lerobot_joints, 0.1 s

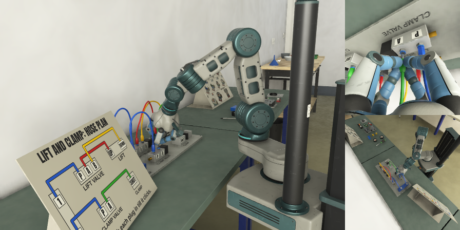R joints 15 -74 3 129 33 29 -1, 532 159 86, 52 -6 -85, 68 64 37, 8, tips 0 -13 155, 14 0 156, 0 13 156, -13 0 156. Torso joints 544. Base. Camera -464 916 521, 74 -62 -26, -65 -76 -3
{"j1.pos": 15.0, "j2.pos": -74.3, "j3.pos": 2.8, "j4.pos": 129.2, "j5.pos": 33.0, "j6.pos": 29.4, "j7.pos": -0.6, "grip.pos": 5, "thumb_x.pos": 0.0, "thumb_y.pos": -13.4, "thumb_z.pos": 155.0, "index_x.pos": 13.9, "index_y.pos": 0.0, "index_z.pos": 155.9, "middle_x.pos": 0.0, "middle_y.pos": 13.2, "middle_z.pos": 155.9, "ring_x.pos": -13.3, "ring_y.pos": 0.0, "ring_z.pos": 155.9, "t1.pos": 544.0, "forward.pos": 0.0, "left.pos": 0.0, "turn_left.pos": 0.0}

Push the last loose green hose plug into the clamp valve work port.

{"j1.pos": 15.4, "j2.pos": -73.8, "j3.pos": 3.9, "j4.pos": 129.5, "j5.pos": 31.7, "j6.pos": 28.1, "j7.pos": 0.1, "grip.pos": 0, "thumb_x.pos": 0.0, "thumb_y.pos": 6.5, "thumb_z.pos": 142.2, "index_x.pos": -18.6, "index_y.pos": 0.0, "index_z.pos": 131.5, "middle_x.pos": 0.0, "middle_y.pos": -19.6, "middle_z.pos": 131.4, "ring_x.pos": 19.4, "ring_y.pos": 0.0, "ring_z.pos": 131.5, "t1.pos": 544.0, "forward.pos": 0.1, "left.pos": 0.1, "turn_left.pos": 0.0}
